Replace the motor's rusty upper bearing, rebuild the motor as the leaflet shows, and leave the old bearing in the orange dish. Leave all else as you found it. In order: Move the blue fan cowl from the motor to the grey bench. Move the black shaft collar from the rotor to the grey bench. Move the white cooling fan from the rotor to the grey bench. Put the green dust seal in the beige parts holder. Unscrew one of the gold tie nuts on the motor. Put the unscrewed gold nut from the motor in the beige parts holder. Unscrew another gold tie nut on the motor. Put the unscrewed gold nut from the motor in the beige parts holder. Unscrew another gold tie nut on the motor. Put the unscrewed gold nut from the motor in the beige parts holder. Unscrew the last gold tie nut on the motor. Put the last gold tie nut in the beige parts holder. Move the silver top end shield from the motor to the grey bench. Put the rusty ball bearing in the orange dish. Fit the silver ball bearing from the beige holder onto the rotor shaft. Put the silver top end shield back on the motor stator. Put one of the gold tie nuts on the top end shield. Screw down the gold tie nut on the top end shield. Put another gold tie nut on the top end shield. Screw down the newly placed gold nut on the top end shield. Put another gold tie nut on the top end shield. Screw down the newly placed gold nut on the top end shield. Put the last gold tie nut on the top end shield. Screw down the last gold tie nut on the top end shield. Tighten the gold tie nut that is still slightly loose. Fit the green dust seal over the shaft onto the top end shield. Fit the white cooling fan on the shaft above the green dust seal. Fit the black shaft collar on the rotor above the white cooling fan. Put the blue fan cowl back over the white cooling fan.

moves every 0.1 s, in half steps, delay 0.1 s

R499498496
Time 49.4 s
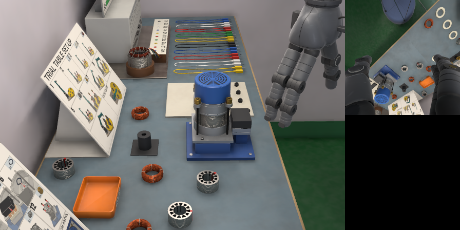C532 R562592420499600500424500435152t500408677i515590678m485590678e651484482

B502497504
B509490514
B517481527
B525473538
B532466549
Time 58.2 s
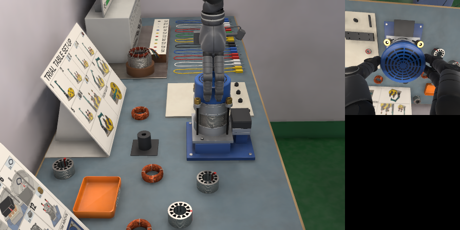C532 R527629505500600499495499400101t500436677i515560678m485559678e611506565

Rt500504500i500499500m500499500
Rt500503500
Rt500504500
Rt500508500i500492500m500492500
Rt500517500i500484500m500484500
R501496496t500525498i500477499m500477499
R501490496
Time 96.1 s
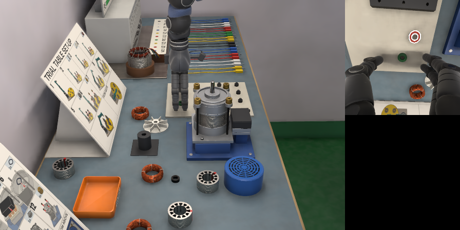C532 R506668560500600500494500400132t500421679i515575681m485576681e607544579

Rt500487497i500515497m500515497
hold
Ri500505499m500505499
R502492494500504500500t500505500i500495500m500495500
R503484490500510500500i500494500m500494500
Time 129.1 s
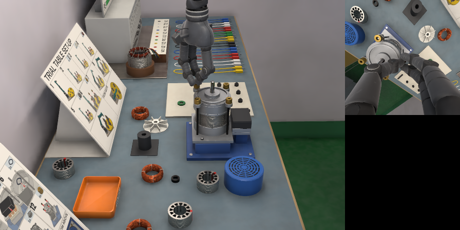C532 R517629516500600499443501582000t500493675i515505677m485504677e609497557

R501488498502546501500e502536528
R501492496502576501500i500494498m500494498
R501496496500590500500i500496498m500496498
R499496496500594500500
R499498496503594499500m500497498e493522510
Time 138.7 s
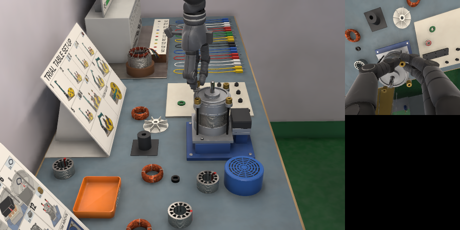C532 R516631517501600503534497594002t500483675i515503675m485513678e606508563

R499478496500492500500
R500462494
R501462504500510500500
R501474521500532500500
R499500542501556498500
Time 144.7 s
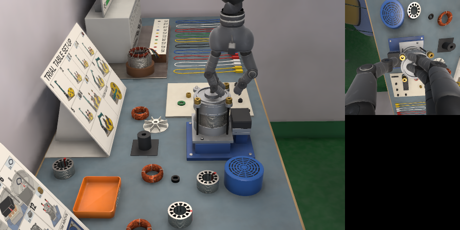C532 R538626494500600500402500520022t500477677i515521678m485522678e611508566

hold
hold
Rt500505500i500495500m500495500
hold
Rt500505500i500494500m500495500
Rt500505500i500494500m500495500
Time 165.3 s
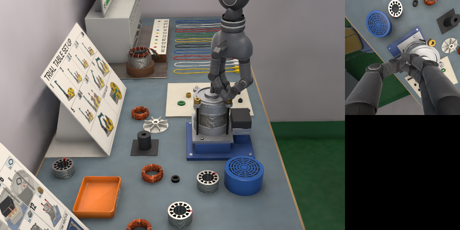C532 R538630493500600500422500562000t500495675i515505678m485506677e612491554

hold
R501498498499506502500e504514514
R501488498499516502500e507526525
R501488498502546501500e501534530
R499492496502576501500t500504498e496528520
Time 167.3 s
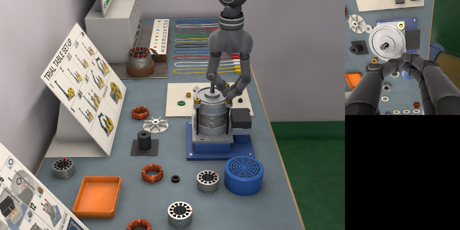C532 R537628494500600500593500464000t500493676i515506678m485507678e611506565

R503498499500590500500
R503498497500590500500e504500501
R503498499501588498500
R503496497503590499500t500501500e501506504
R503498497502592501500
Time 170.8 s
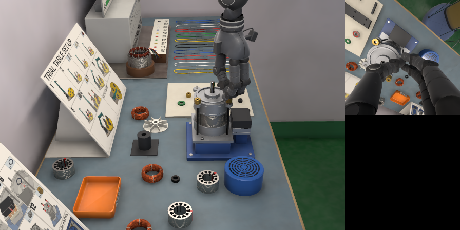C532 R537629494500600500561500421000t500495675i515505678m485506677e610508566

R500508494498406499500t500502500i500497499m500497499e498502499
R500508494500404500500t500504498i500493497m500495498e500498500
R500508494500404500500e499498497
R502508494498404499500t500500499i500498499m500498499e501496498
R502508494498406499500t500501500i500497499m500497499e501496498
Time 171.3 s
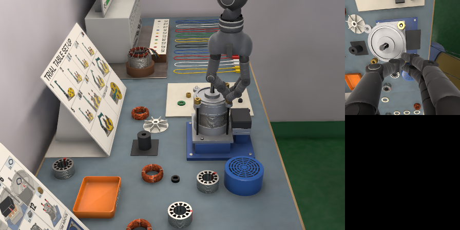C532 R537630494500600500600500499000t500496674i515505678m485506678e610506564

R502508494500404500500t500503499i500494498m500495498e499496497
R504506495500404500500e501496498
R504508495500404500500i500493497
R503508497500406500500t500504499i500493497e501494498
R503506497498406499500e502492494
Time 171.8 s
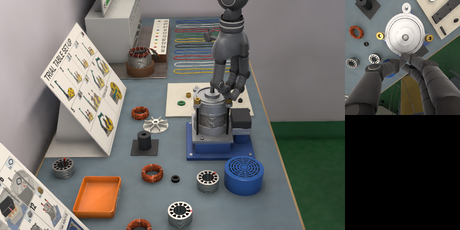C532 R537630493500600500563500578000t500496674i515505678m485506677e611502562

R503508497500404500500
R505508497500404500500
R503508499500404500500e501494496
R503508499500404500500e501490492
R503508499500404500500e500492494
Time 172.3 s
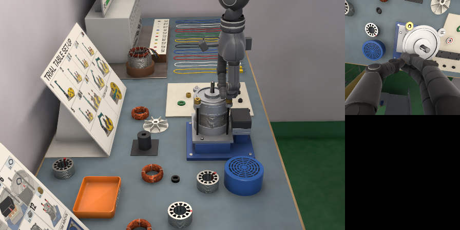C532 R538630493500600500478500598000t500496674i515505678m485506677e612498560

R502508501500404500500e499494496
R502508501500406500500e499494496
R502508501500430500500
R501508498500468500500
hold
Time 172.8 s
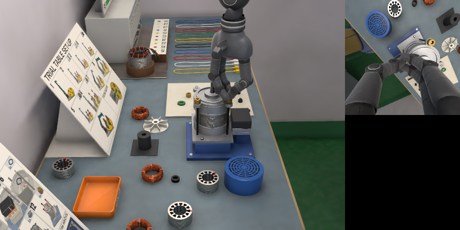C532 R538629493500600499422501563000t500495674i515505678m485506677e612496558

hold
R501496498502504501500
R501488498502516501500
R501488496502546501500
R501490496502576501500e503510509
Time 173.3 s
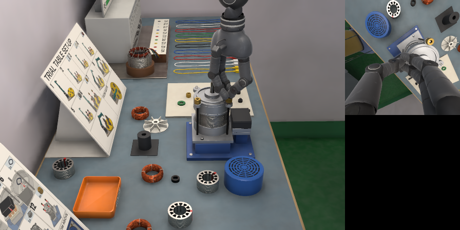C532 R538628494500600500434500575000t500495675i515504678m485506677e612496558

R499496496500590500500t500503499i500498498m500498499e501512511
R499496496500592500500
R499498497502592501500m500497499
R499498497502592501500t500504499i500496499e498516512
R499498496500592500500t500500501i500499500m500499500
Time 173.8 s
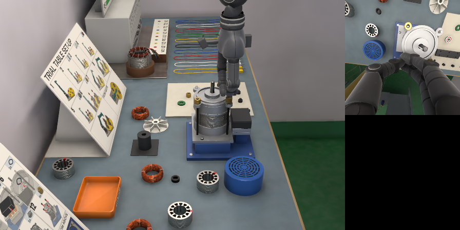C532 R537628494500600500515500599000t500495675i515506678m485506678e612499560

R501498496500592500500t500499501e499516510
R501498498502592501500t500498501i500499500m500499500
R501498498502592501500i500500499m500500499
R501498498500594500500e499516510
R500498500500592500500
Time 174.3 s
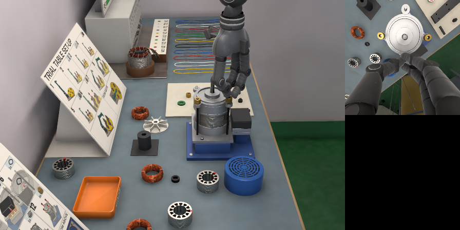C532 R537628494500600500587500550000t500494676i515507678m485507678e612503563

R501498498501590498500t500499500i500498500m500499500
R501498498501592498500t500500499m500498500e498516508
R501498498502594501500t500501500
R501498498502592501500t500500501
R503498499500590500500i500499499e501514509
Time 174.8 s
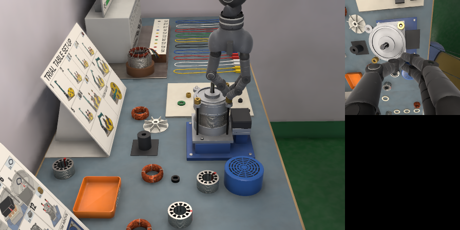C532 R537628494500600500593500464000t500494676i515506678m485507678e611507565

R503498499500590500500t500499501i500500499m500500499
R503496499500592500500m500500499
R503498499501594498500t500499500m500499500e498516508
R501498498503590499500i500499500
R501498496502590501500e499514508
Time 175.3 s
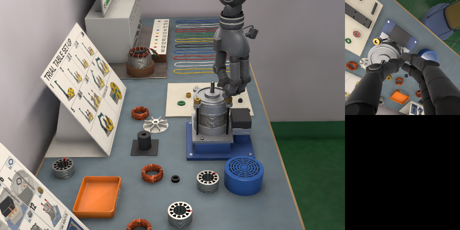C532 R537628494500600500531500405000t500494676i515507678m485507678e611509567

R503498497500592500500
R503498497500592500500e501514509
R503498497500592500500
R503496497502592501500e499514508
R503498497502592501500
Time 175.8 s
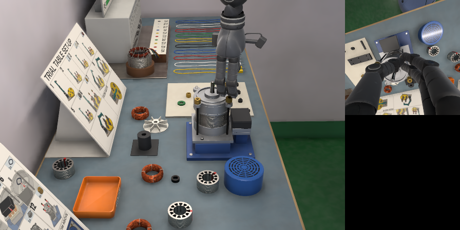C532 R538628494500600500446500416000t500493676i515506678m485507678e611512569

R502498494500592500500e500514506
R502498494500592500500
R501496496500592500500e500512506
R501498496500592500500
R501498496500592500500e500514506
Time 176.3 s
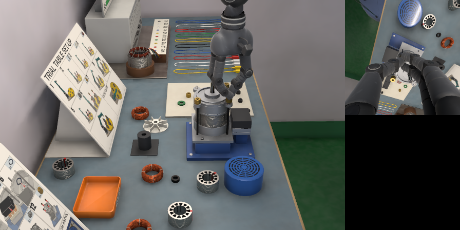C532 R538628494500600500401500489000t500493676i515506678m485507678e610515570

R502500494500584500500
R502506494500552500500e499504502
R503512497e501490496
R501510496500490500500e502482492
R501510498500472500500t500501500i500499499m500499499e502488494
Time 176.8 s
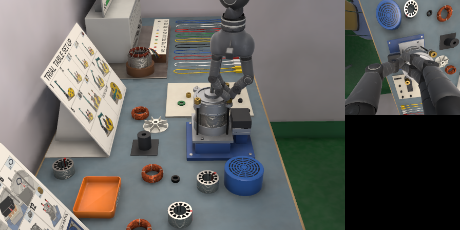C532 R538629494500600500403500526000t500494675i515506678m485507678e610513568

R500510500500446500500t500502500i500497499m500497499e503496499
R500510500500420500500t500503499i500496498m500496498e502500501
R500510500500410500500e502500501
R500510500499408502500e504500501
R498510499499406502500t500504499i500496498m500495498e504498501
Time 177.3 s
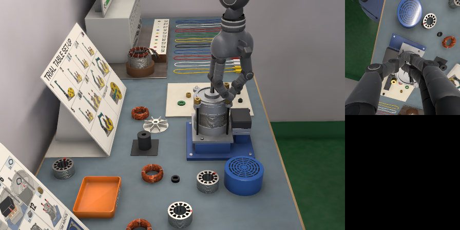C532 R538629494500600500410500457000t500494675i515506678m485506678e611510567

R498508499500404500500t500505498i500495498e500498500
R496508499500404500500m500495498
R496510499499406502500
R497508497499408502500m500495498
R497508497499408502500t500505499
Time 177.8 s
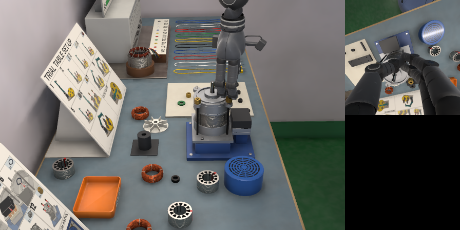C532 R538629495500600500475500403000t500495674i515505677m485506678e611508566

R497508495500408500500
R499508496498406499500t500505499i500493498e500502500
R497508495498402499500e501498498
R500508494497402501500t500504499i500496498m500496498e501498498
R500508494499402502500t500502500i500498499m500497499e501498498
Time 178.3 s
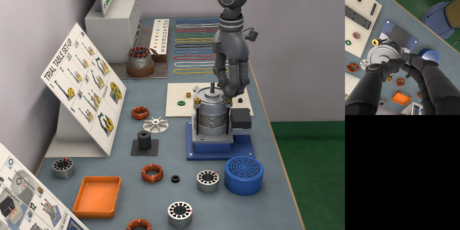C532 R537629494500600500560500420000t500495675i515505678m485506678e611506564

R500508494500402500500e499498497
R502508494498402499500t500503499i500496498e499496496
R502508494498402499500i500497498e501496498
R502508494500402500500e498498499
R504508495500404500500t500503499i500496498m500496498e499496497
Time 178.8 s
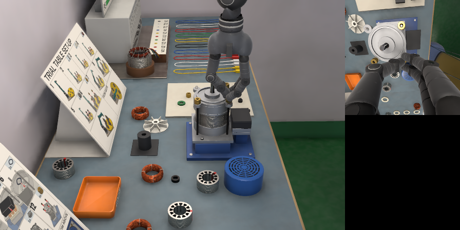C532 R537629494500600500600500500000t500495674i515506677m485506678e611502562

R504508495498432499500t500504499i500495498m500495498e500498500
R503508497498470499500e501506504
hold
hold
R503498497
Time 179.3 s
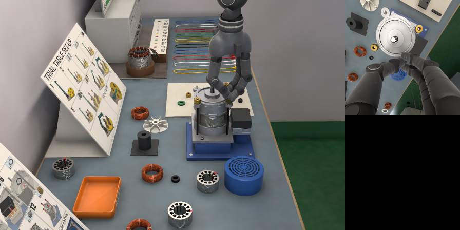C532 R537629494500600500595500530000t500496674i515506677m485506678e611501561

R506490496501502498500t500501500i500498499m500498499
R507490490501510496500t500492501i500506500m500506500
R507492485504518495500t500484501i500514500m500514500
R506496487504512495500t500483502i500515501m500515501
Rt500489501i500511501
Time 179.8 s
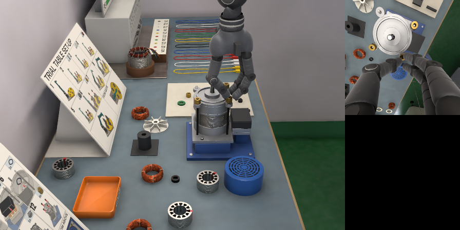C532 R538628492503600501598497521013t500481676i515517678m485517678e609500559

Rm500505500
Ri500501500
hold
hold
R502506494
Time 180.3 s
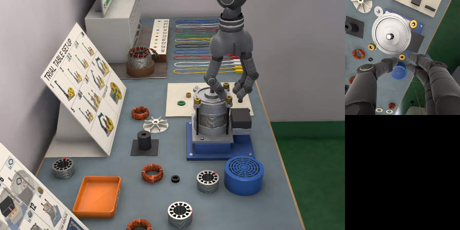C532 R538628492503600501598496521022t500477677i515522678m485522678e609500559

R504514495
R503516497
R503514499
hold
hold
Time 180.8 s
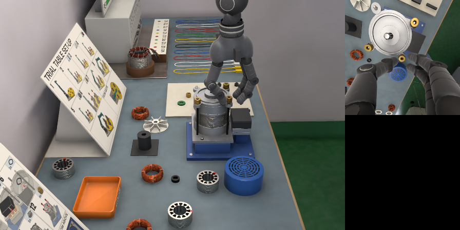C532 R538632492504600501598496521022t500477677i515522678m485522678e607502560

R501498496
hold
Rt500505500i500495500m500496500
hold
Rt500505500i500495500m500496500
Ri500495500m500495500
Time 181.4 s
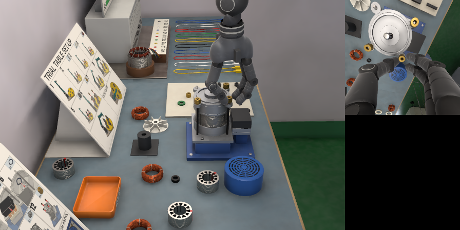C532 R538632492503600501598496521014t500481677i515517678m485518678e607502560

Rt500500499i500495500
Ri500495500m500495500
Ri500499499m500495500
Ri500500499m500495500
Rt500500501m500495500
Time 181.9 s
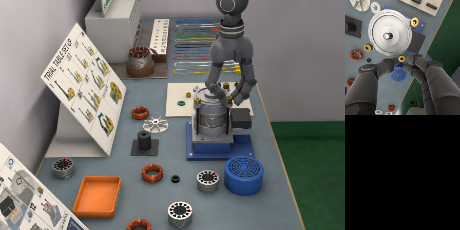C532 R538632492503600501598496521010t500480676i515514678m485511678e607502560

Rt500499500m500498500
Rt500504499i500496499m500498499
Rt500508497i500493498m500496498
Rt500511496i500491497m500494497
R503496497498490499500t500509496
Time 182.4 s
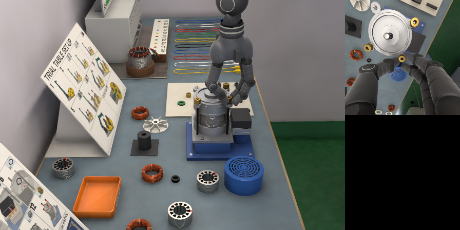C532 R538632492503600501598496521005t500482676i515513678m485506676e607502560

R503494497498480499500t500509497i500491497
R503494499500472500500e505494497
R505492497502470501500m500499500
R503488497502480501500i500489496
R503482499500490500500m500499500
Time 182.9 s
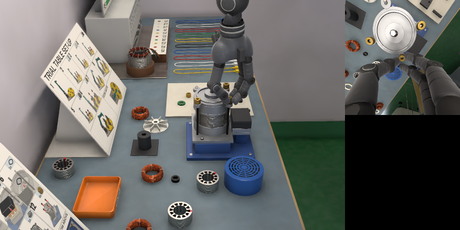C532 R539631492503600502591496542003t500483676i515514679m485503675e608500559

R500468500t500509497i500488496m500499500
R499454502i500488496m500498500
R493446508500510500500i500496499m500499500e523478499
R481440521500524500500t500504499i500498500m500497500e525478500
R463438545502542501500t500500503i500503503m500504503e523488505
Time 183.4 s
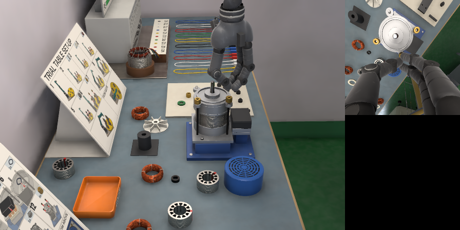C532 R537619495503600501594497535000t500490674i515504676m485503676e614495558

R449446566502560501500t500500502m500504502e518500508
R456464557500552500500t500502501
R479486527501524498500t500502499i500498499m500499499
R497496501t500506497i500494497m500495498
Rt500509496i500492497m500492497
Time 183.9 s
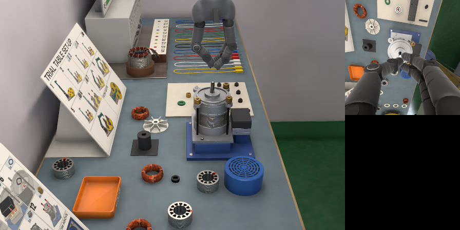C532 R529611506504600499600496503000t500491676i515505677m485505677e616495559

Rt500507497m500494498
Rt500501500i500499500m500499500
Rt500499500i500501500m500501500
R501500496500512500500
R504502493500526500500t500501500i500499500
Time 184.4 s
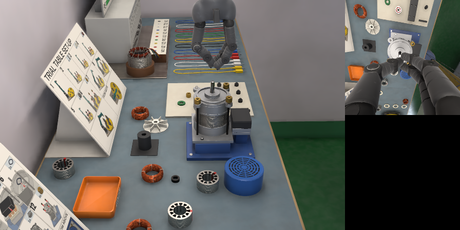C532 R529611506504600500600496499000t500491676i515505677m485505677e616495560

R507506490500550500500t500501500m500499500
R508508488502576501500e502524520
R509510486502586501500e502524520
R511512485502588501500e502526520
R511512487502588501500i500500499e502526520
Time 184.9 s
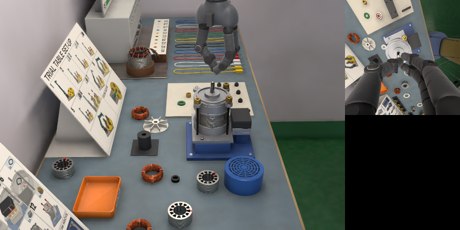C532 R531615503503600498577497436000t500491676i515505678m485505678e617500564

R509512486502590501500e500526519
R509512486502590501500e498526518
R509512484502588501500i500499500e499524516
R511512485502586501500e498522514
R511512485500588500500e496522511
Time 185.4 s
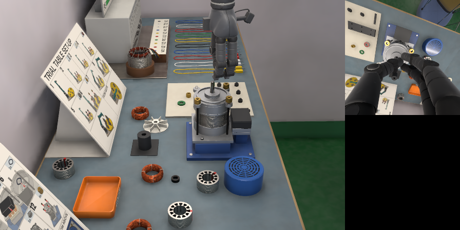C532 R533619500500600498502498400000t500491676i515505678m485505678e616506567

R509510486500588500500e496520511
R509510486502588501500e495520509
R511512487503588499500e493520508
R511512487501588498500e491520508
R509510486500588500500e492518506
